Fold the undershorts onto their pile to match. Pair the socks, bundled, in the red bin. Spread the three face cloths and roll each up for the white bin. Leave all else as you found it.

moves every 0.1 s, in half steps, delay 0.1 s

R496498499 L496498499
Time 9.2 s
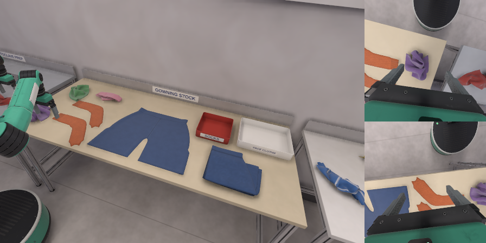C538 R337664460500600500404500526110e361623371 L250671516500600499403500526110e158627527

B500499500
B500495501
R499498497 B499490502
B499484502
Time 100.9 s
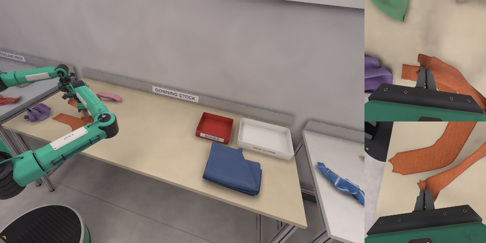C538 R368694497500600500475500597003e427646424 L323695545500600500595500470003e235650514

hold
hold
hold
hold
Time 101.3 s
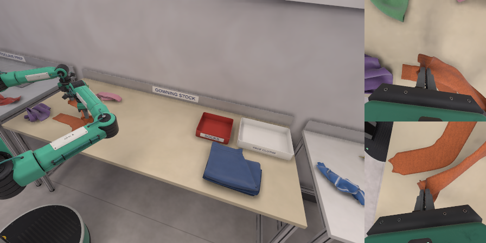C538 R368694497500600500475500597003e427646424 L323695545500600500595500470003e235650514

hold
R500498496
hold
hold
R490508481 L490508481
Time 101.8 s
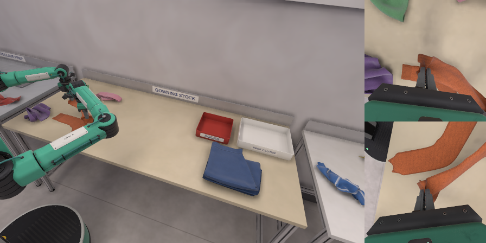C538 R368694496500600500475500597003e427646424 L323695545500600500595500470003e235650514

R481520465 L479518464
R474524461500498500500 L474524461
R475524463 L476524466
R476526468 L477526470
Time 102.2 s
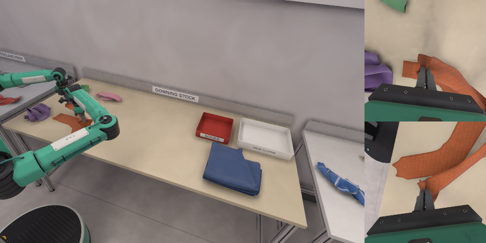C538 R364698490500600500474500597003e428648423 L319699538500600500595500470003e230652514

R476528472 L476526472
R477528475 L478528473
R477528475 L477528475
R479528477 L480528478
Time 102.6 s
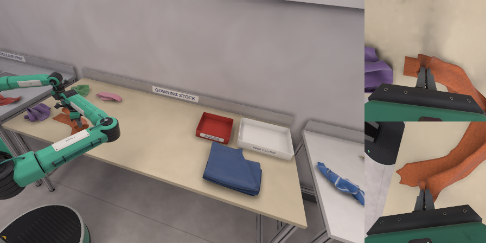C538 R359705485500600500474500597003e429651423 L314706533500600500595500470003e224655512

R482528480 L481526482
R485526484 L485526484
R487524484 L487524484
R488524485 L488524487
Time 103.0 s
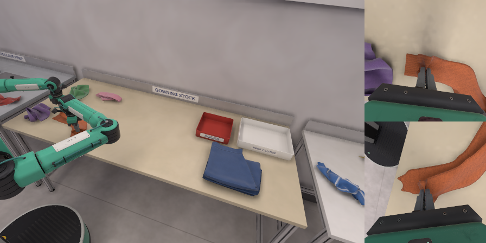C538 R355711481500600500474500597003e428655423 L310712530500600500595500470003e219657511

R488524487 L488522487
R489522490 L490522488
R491522490 L491520490
R493520491 L493520491
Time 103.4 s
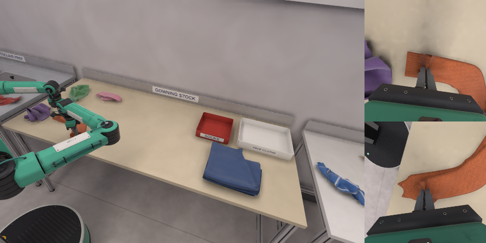C538 R353716479500600500474500597003e427658424 L308717527500600500595500470003e216660510

R495518492 L495518492
R498510495 L498510495
hold
L501498498
